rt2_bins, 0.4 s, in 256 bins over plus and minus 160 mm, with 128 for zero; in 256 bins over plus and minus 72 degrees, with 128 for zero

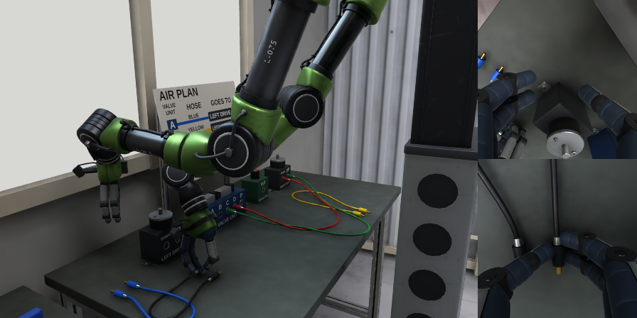R 376 171 21, 4 4 -100, 99 -10 3, 6, tips 0 -12 144, 12 11 146, -12 13 147. L 599 222 144, 1 0 -100, 64 -77 1, 45, tips 0 32 146, 12 -30 147, -12 -30 147. Base. Camera -152 847 516, 50 -83 -25, -86 -51 -2

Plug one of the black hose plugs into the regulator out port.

0 131 89 163 139 106 148 255 128 128 128 128 128 128 128 128 128 128 128 128 128 128 128 164 128 128 128 128 128 128 128 128 128 128 128 128
